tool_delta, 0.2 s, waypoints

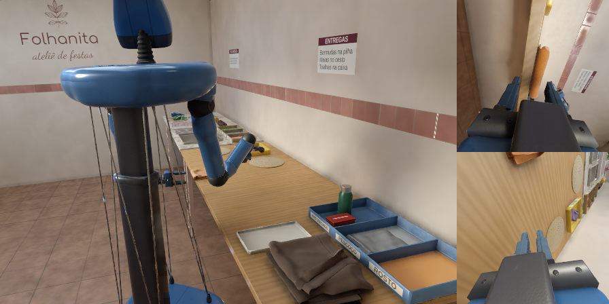R 73 581 1854, -9 70 71, -9 -72 69, 18. L -307 716 1936, 96 6 27, 6 -100 2, 53. Base. Camera 720, -1 28 96, 100 4 0

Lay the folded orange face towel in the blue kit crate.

R500500500500500500500 L500503513500500500500 B500500500
